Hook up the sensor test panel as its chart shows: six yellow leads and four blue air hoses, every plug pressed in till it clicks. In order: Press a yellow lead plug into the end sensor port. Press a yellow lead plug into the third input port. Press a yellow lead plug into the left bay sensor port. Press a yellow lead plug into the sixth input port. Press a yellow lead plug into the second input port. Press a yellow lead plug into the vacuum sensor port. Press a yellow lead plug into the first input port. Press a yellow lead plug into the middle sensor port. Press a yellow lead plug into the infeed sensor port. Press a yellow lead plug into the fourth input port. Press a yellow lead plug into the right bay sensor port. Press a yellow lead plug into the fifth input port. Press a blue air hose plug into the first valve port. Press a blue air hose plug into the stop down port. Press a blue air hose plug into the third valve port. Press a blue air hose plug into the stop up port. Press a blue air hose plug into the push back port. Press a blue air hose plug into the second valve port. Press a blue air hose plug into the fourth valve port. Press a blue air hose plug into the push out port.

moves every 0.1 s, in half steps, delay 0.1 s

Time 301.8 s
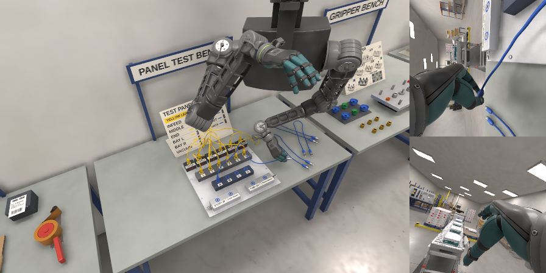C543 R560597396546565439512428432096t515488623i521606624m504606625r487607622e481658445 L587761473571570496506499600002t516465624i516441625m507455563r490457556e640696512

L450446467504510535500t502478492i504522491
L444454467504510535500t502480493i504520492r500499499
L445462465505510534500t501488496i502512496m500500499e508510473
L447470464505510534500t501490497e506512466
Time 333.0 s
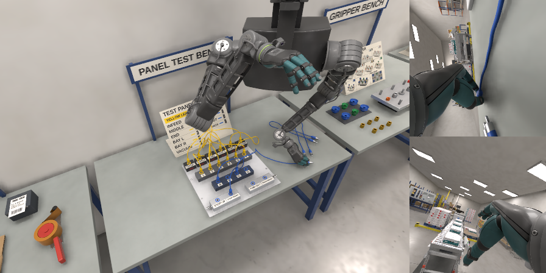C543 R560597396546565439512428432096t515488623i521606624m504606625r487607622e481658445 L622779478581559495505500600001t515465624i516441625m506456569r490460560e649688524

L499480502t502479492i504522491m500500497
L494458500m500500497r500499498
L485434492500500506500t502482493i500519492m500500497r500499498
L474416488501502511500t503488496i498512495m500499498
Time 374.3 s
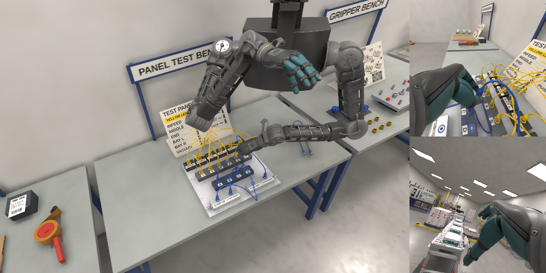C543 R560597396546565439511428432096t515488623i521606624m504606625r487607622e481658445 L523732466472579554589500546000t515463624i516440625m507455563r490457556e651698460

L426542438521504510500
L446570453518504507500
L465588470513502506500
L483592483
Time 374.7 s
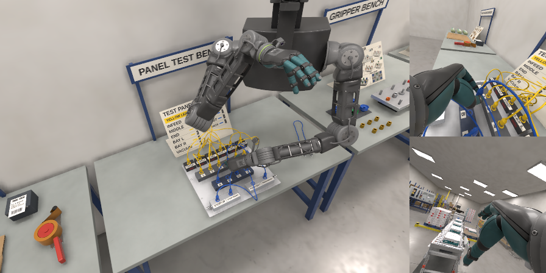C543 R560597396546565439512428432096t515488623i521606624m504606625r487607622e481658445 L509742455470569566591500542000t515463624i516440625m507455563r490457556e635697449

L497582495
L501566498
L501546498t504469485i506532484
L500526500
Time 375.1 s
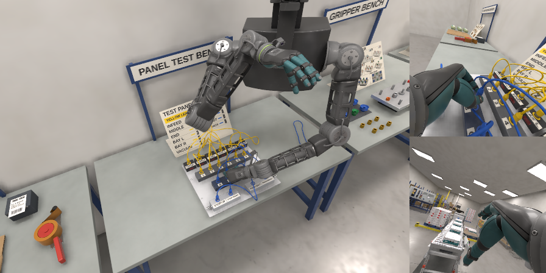C543 R560597396546565439512428432096t515488623i521606624m504606625r487607622e481658445 L507758453469568567591500542000t515463624i516440625m507455563r490457556e628698451

L500512500
hold
L500500500501500498500t504475489i504526488
Lt503483494i502519493m500500499r500500499
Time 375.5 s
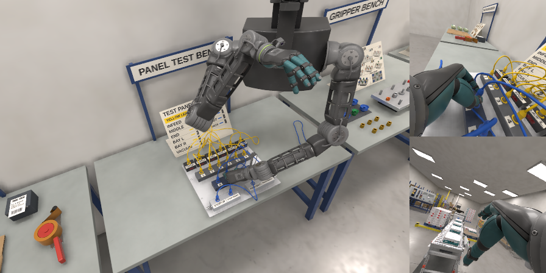C543 R560597396546565439512428432096t515488623i521606624m504606625r487607622e481658445 L507760453468568566591501543000t513462623i517440625m507455563r490457556e626698452

Lt504486496i502516495
Lt503486495
Lt504484495m500500501
L503502500507500498500
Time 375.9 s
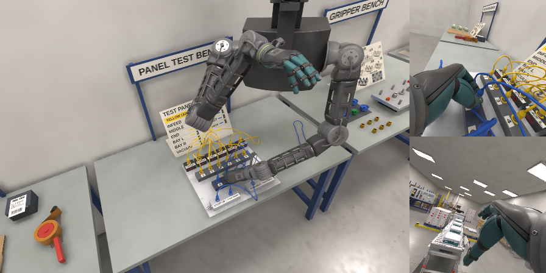C543 R560597396546565439512428432096t515488623i521606624m504606625r487607622e481658445 L507760453469568567591500542001t513464624i516440626m507455562r490457555e626698452

L506506502518500497500
L505506504523500498500
L503506503514500499500t503481493i502520492r500500501
Lt503477491i503523490
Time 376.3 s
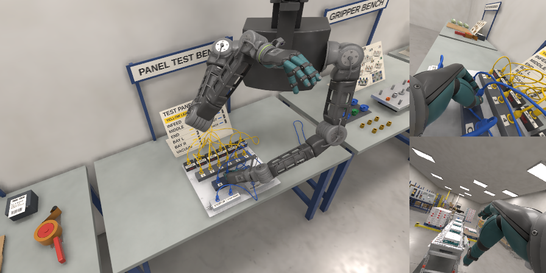C543 R560597396546565439512428432096t515488623i521606624m504606625r487607622e481658445 L508761454470560574591494542001t514464624i516440626m507455563r490457555e625698452

Lt504474489i505526488
L500502500t505471487i505529486
Lt507469485i502531484
Lt509468484i505532483
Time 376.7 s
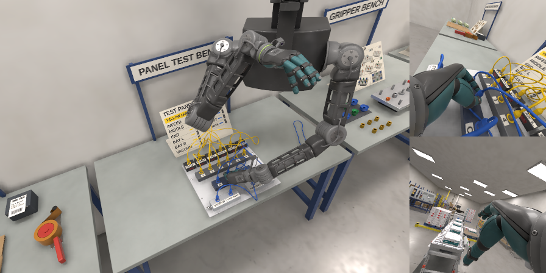C543 R560597396546565439512428432096t515488623i521606624m504606625r487607622e481658445 L508761454470560574591494542000t509463624i517441625m507455563r490457556e625698452

hold
hold
hold
hold
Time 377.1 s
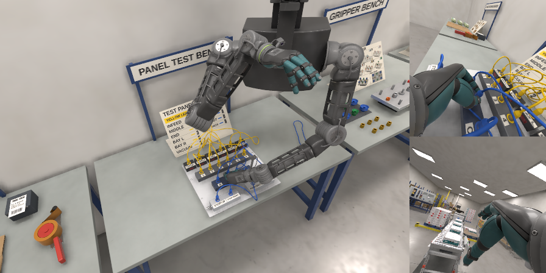C543 R560597396546565439512428432096t515488623i521606624m504606625r487607622e481658445 L508761454470560574591494542000t508462623i516441625m507455563r490457556e624698452

hold
L500498500506500487500t510470486i506531484
L498496499512500474500t510472488i505529486
L495494496514500469500t509476490i504525489
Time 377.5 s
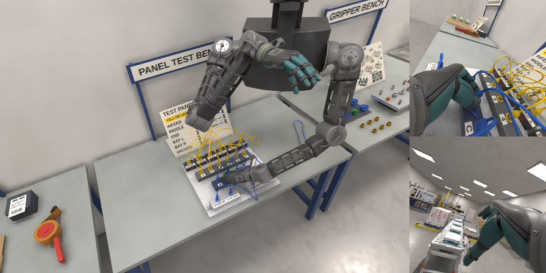C543 R560597396546565439511428432096t515488623i521606624m504606625r487607622e481658445 L508761454474560575590487542000t508462623i516441625m507455563r490457556e624698451

L496498499512500471500
L497502500506500481500
L498504499t509476491
hold
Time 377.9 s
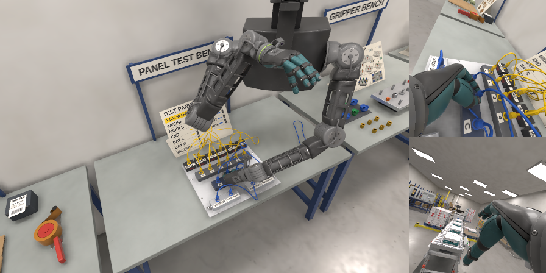C543 R560597396546565439512428432096t515488623i521606624m504606625r487607622e481658445 L508760454484560579586470541000t509462623i517441626m507455563r490457556e619695446

L500502500503500500500t509477491i503524490
hold
hold
hold
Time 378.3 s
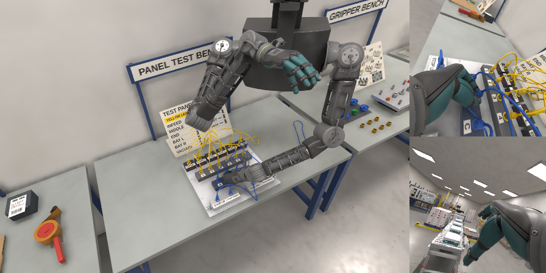C543 R560597396546565439512428432096t515488623i521606624m504606625r487607622e481658445 L507760454484559579586469541000t509463624i516441626m507455563r490457556e619695446

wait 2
L502502501
hold
L502506501
L500510500
L499514502
L502516501
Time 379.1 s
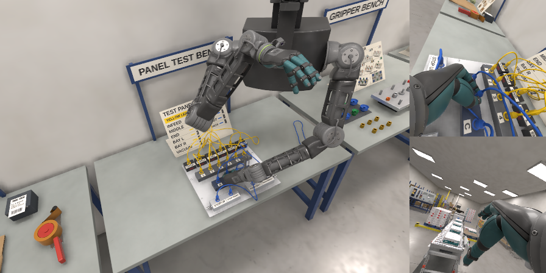C543 R560597396546565439512428432096t515488623i521606624m504606625r487607622e481658445 L507761454484560579586470541000t509463624i516441626m507455563r490457556e619695446

hold
hold
L504506501
hold
Lt508473488i505527487
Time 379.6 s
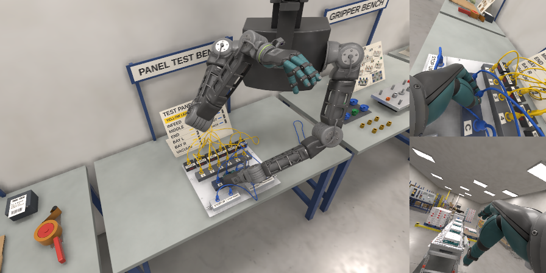C543 R560597396546565439512428432096t515488623i521606624m504606625r487607622e481658445 L507763454484560578586470541000t509463624i516441626m507455563r490457556e618695447

L504506501506500502500t510466483i507534482
L506506500506500505500t510465482i507535481
L507506498506500508500
L508508499505500510500t510465482
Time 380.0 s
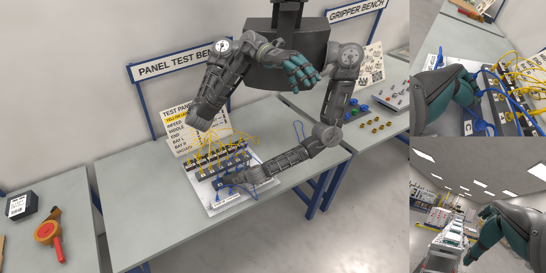C543 R560597396546565439512428432096t515488623i521606624m504606625r487607622e481658445 L507763454483558579587472540000t509463624i517442625m507455563r490457556e618695447

L511512499503498508500
L511516499503498508500
L514520499502500510500
L517524499501500508500
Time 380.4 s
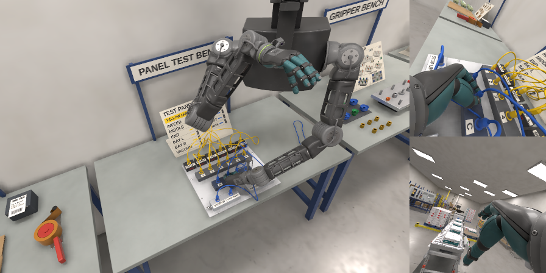C543 R560597396546565439512428432096t515488623i521606624m504606625r487607622e481658445 L508764454479557580589477540000t508462623i517442625m507455563r490457556e619696449

L518530500502498507500
L518534500
L517532502
hold
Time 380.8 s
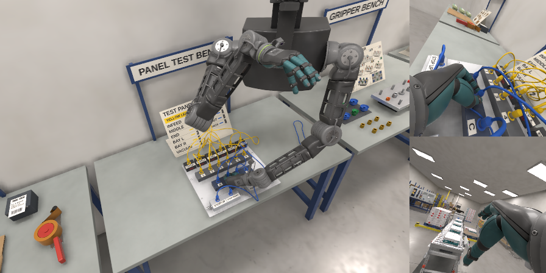C543 R559597396546565439512428432096t515488623i521606624m504606625r487607622e481658445 L508766453475556579590483540000t512463624i517441626m507455563r490457556e619697451

L509514502504500490500e496496486
L503506503503500484500e493490478
L503504503502500486500
hold
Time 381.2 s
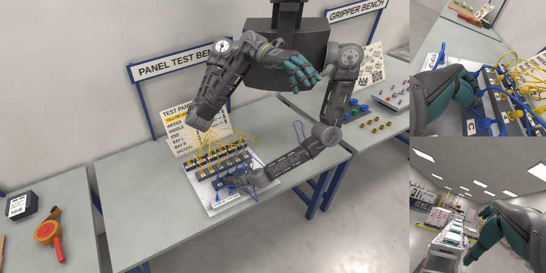C543 R560597396546565439512428432096t515488623i521606624m504606625r487607622e481658445 L508766453479556580588475540000t510462624i517441626m507455563r490457556e618696448

hold
hold
L502500501500500500500
hold
hold
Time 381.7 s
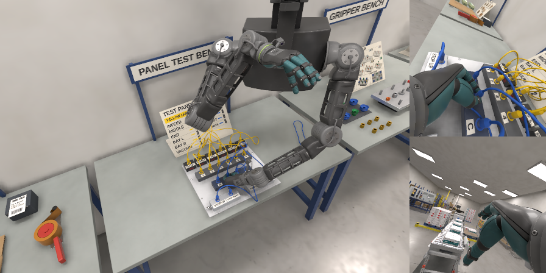C543 R560597396546565439512428432096t515488623i521606624m504606625r487607622e481658445 L508765454479556580588475541000t509462623i517441626m507455563r490457556e618696448

hold
L500500500
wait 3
Lt511466483
L503504500t509477491i504524489m500500502r500501503
L504506501502502501500t507497498i500505497m500501508r500501505
